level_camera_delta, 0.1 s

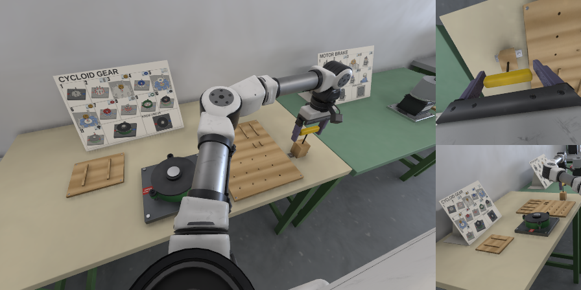R 333 442 486, 1 100 -2, -94 0 -34, 100. Base. Camera 536, 0 72 70, 100 0 0

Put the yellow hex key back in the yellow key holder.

R500487500 B500500500
